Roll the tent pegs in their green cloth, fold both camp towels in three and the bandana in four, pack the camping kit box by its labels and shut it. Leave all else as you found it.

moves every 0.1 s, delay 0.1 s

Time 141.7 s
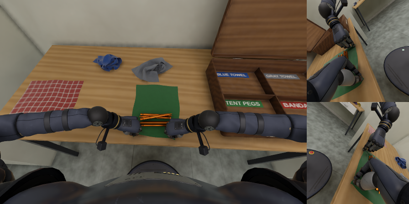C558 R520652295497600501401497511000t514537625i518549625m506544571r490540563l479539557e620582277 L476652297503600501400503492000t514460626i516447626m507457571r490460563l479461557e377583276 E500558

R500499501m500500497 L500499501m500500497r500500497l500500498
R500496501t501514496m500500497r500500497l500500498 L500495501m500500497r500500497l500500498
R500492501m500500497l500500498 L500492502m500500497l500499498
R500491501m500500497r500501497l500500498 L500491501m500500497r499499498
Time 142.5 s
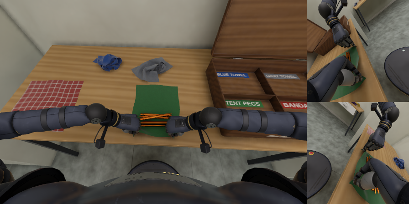C558 R520647295497600500401497511000t514537625i518548625m506544564r490541557l479540552e621580277 L476647298503600500400503492000t514460626i516447626m507456564r490459557l479459552e376581276 E500558

Rr500501499 Lr500499499
Rr500501499l500501499 Lr500499499
Rt502515495i501490496r500502499 Lt502485495r500498499
R501498504498500500500t502521493i502485493r500501500 L499498503498500501500t503480493i504519492r499499500
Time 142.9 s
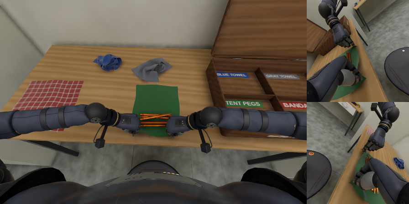C558 R520647295497600500401497511000t514537625i518548625m506545563r490542556l478541551e621580277 L476647298503600500400503492000t514459626i516447626m507455563r490458556l478459551e376581276 E500558

R502496508495500500500t502523492i502483492e499491508 L498496507495500501500t503478492i504521491
R503495510494500500500i503482492 L498495510494500500500
R503495511494500500500 L498495510494500500500
R503495510494500500500r500500499 L498494510494500500500
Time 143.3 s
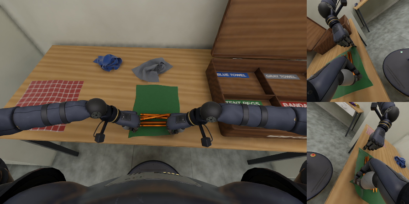C558 R521645298497600493401498511000t513539625i517549625m506545563r490543556l478542551e620577280 L475645301502600494400502492000t509454624i518455624m507455563r489457556l478459551e377579279 E500558

R502494510494500500500 L499494509494500500500r500500499
R502495511494500500500 L499495510493500500500
R501497511493500500500 L500497511493500500500t507503501i499494502m500501504r500501503l501501503
R501497511493500500500 L500497511493500501500m500501507r500502506l501502505
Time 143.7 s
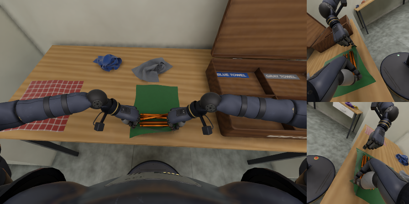C558 R522643303497599484401499511000t513539625i517549625m506545563r490543556l478542551e619575283 L474643305502599484400501491000t508454624i518455623m507455563r490457556l478459551e379578282 E500558

R500496511493500501500 L500497511493500501500m500501508r500502507l501502506
R500497511493500501500 L501497511494500500500t508488496i501509496m500500504r500501503l500500502
R501497511493500500500 L501497511494500500500t508485495i502511495m500500499r500499499l500499499e507498510
R501497511493500500500 L500497511493500501500t508485495i502511495m500500497r500500497
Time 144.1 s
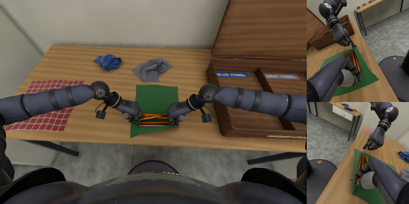C558 R522642307497596473401500511000t513539625i517549625m506545563r490543556l478542551e616576286 L474642310502597474400499492000t508456623i518455624m507456570r490460562l479460556e382578286 E500558

R500497511494500500500e494498509 L500497511493500501500t509485494i502511495m500500497r500500497l501499498
R501499512493500500500 L500499512492500500500m500500497r500499497l500499498
R500501513491500500500 L501500513491500500500t507488495m500500497r500499497l500499498
R500502514491500500500 L501502514491500501500t508488496m500500497l500499498
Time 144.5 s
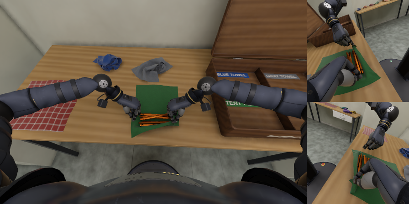C558 R522641312497593463401501511000t513539625i517549625m506545563r490543556l478542551e613576291 L474641314501593462400498492000t508452622i518456623m507456567r490459559l478459553e387579291 E500558

R501502515491500501500 L501502515491500501500m500500497r500499498l500500498
R501502515491500501500 L501502515491500500500m500499498
R501502514491500500500 L501502514492500500500t508489496i501508496
R500501509494500500500 L500502509495500500500
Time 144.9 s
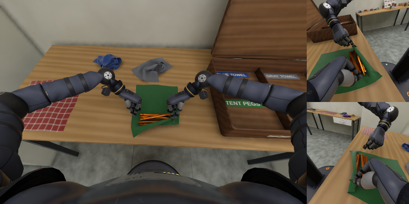C558 R522641318496587450401501511000t513539625i517549625m506545563r490543556l478542551e607579295 L475641320501587450400496492000t508453622i518456623m506455564r490458556l478459551e393582295 E500558

hold
Lt508487495i501510495
hold
hold
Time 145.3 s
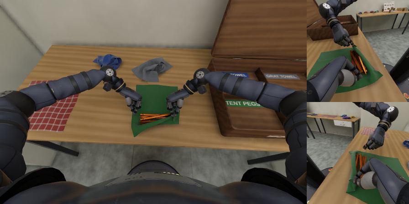C558 R522641319496585447401501511000t513539625i517548625m506545563r490543556l478542551e606579295 L475641322501585448400496492000t508452622i519456623m506455564r490458556l478459551e394582296 E500558

Lm500500499
Li501510495r500499499
hold
L500500500l500499500
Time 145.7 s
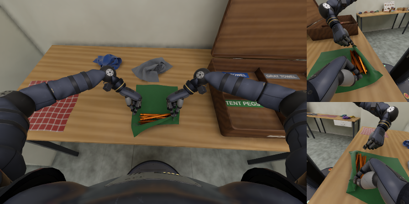C558 R523641319496585447401502511000t513539625i517548625m506545563r490543556l478542551e606579295 L475641322501585448400496492000t508452622i518456623m506455563r490457556l478459551e394582296 E500558

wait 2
Li501508497
Lt507492498i500503499m500501502
Lt507511504i499487504m499503517r500501501l501501500
Lt502534505i500460505m498487547r500503503l501500501
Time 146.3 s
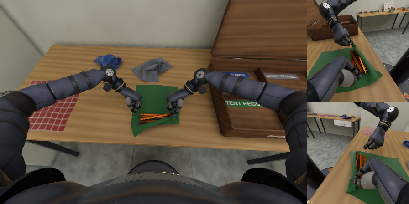C558 R523641319496585447401502511000t513539625i517548625m506545563r490543556l478542551e606579295 L475642322501585448400496492000t507454623i518454624m506457568r490457556l478458551e394582296 E500558

Lt505549503i504445502m498455557r500502507l501502504
Lt506542500i504457499m501442540r500500506l501502507
Lt505530496i505479497m502457514r500501506l500501504
Li504489497m502480501r500501504l500500502
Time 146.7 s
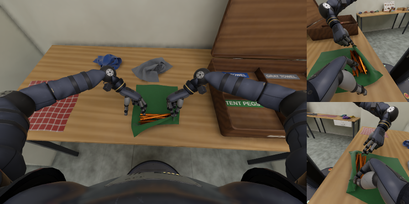C558 R523641319496585447401502511000t513539625i517548625m506545563r490543556l478542551e606579295 L475642322501585448400496492086t515504625i521401626m506404626r490459563l479460557e394582296 E500558

Lm500490500l500500502
Lt500498501i501499500m500501500l501501503
L499499495503496502500t500487501i500510501m500511500
L496497487509491504500t500486501i500512501
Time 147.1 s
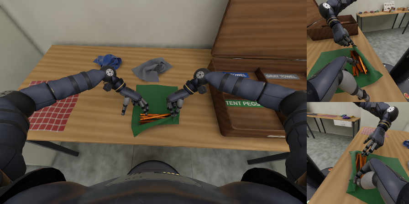C558 R522641319496585447401502511000t513539625i517548625m506545563r490543556l478542551e606579295 L475642321501586449401495490091t515507624i524400626m506402626r490460566l479461560e392581295 E500558

L495495482512488504500i500510500m500511500e471484481
L495494481513487504500i500509499m500512500
L496494482512488504500i500509499m500512500
L496495482512488504500t499498498i500510500m500512500
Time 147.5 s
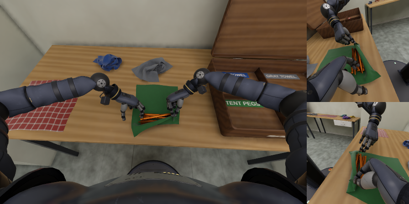C558 R523641320496585447401502511000t513539625i517548625m506545563r490543556l478542551e606579295 L473639314502594467405492471065t515496625i524414625m506417626r490460566l479461560e381575287 E500558

L496496482512488504500t500492499i500512500m500507500
L496496481513488504500t500489500i500510500m500506500
L497500482512491502500t500489500i500505500m500504500
L498506484512496500500t500499500m500502500
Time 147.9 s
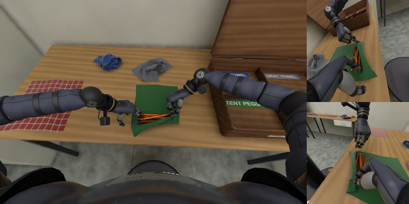C558 R523641320496585447401502511000t513539625i517548625m506545563r490543556l478542551e606579295 L471638307502599485411495454044t515486625i524426625m506426626r490460566l479461560e374573278 E500558

L499511485512499500500t500496500i500504500m500504499r500500499l500500499
L500512485511500500500t500496500i500502500m500501500r500500501l500500499
L500508489508501500500t500495500l499500500
Lt500498500r500500501l500500501
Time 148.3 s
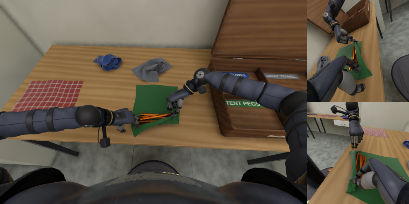C558 R523641319496585447401502511000t513539625i517548625m506545563r490543556l478542551e606579295 L471643301502600501412502453038t515481625i524429625m506428625r490460566l479461559e372577272 E500558

Lt500497500i500499500
Lt500498500
L500500500
L505504500500504500500
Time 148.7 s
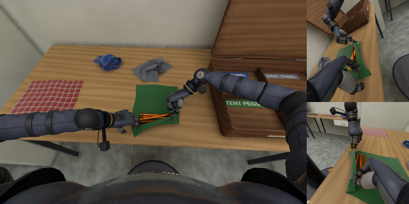C558 R523641319496585447401502511000t513539625i517548625m506545563r490543556l478542551e606579295 L471643301502600501411502454036t515479625i524428625m506428626r490460567l479461560e372577271 E500558

L511510501500510500500
L515514502500513500500
L516514502500513500500
L511511501500509500500
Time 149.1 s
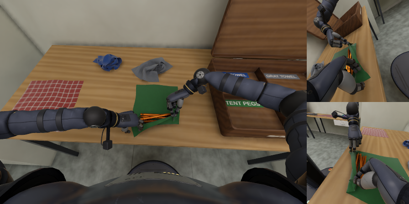C558 R522641319496585447401502511000t513539625i517548625m506545563r490543556l478542551e606579295 L477648302502600501405502469036t515479625i524428625m506428626r490460567l479461560e377579278 E500558

L505507500
L501505500500501499500
L500505500
L500505500
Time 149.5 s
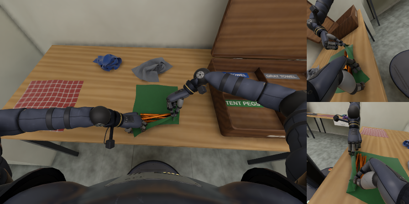C558 R523641320496585447401502511000t513539625i517548625m506545563r490543556l478542551e606579295 L478651302503600501404503473036t515479625i524428625m506428626r490460567l479461560e379581280 E500558

L500505500
hold
L499502499
hold
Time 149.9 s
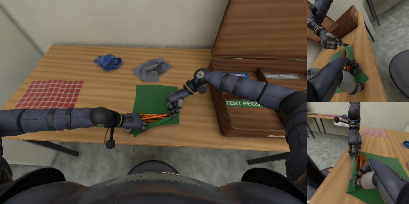C558 R523641320496585447401502511000t513539625i517548625m506545563r490543556l478542551e606579295 L478652302503600501404503473036t515479624i524428625m506428626r490460567l479461560e379581280 E500558

hold
Lt500498500i500502500m500502500
Lt500495500i500505500m500505500
R500500500 L499502500i500505500m500506500
Lt500495500i500506500m500506500
Lt500494500i500505500m500506500
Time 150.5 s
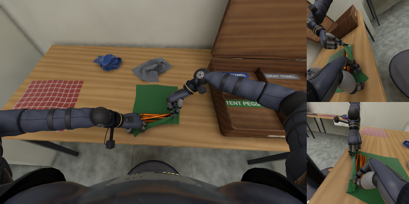C558 R523641320496585447401502511000t513539625i517548625m506545563r490543556l478542551e606579296 L478652302502600501404503473029t515477625i524432626m506433626r490460567l479461560e379581280 E500558

Lt500494500i500506500m500506500
Lt500493500i500506500m500506500
Lt500492500i500506500m500506500
Lt500491499i500506500m500506500
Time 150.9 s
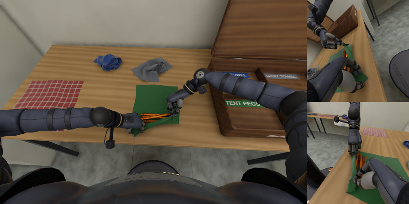C558 R523641320496585447401502511000t513539625i517548625m506545563r490543556l478542551e606579296 L478652302502600501404502473020t515475625i524440626m506441626r490460567l479461560e379581280 E500558

Lt500490499i500506500m500506500
Lt500490499i500506500m500506500
Lt500492499i500507499m500506499
L499502500t500492499i500507499m500506499
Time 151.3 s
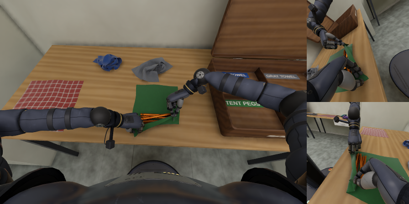C558 R523641319496585447401502511000t513539625i517548625m506545563r490543556l478542551e606579295 L478652302502600501404503473005t515468625i524447626m506448626r490460567l479461560e379581280 E500558

Lt500492499
L499502500
L499502500t500494500e500497501
L499502500t500493500
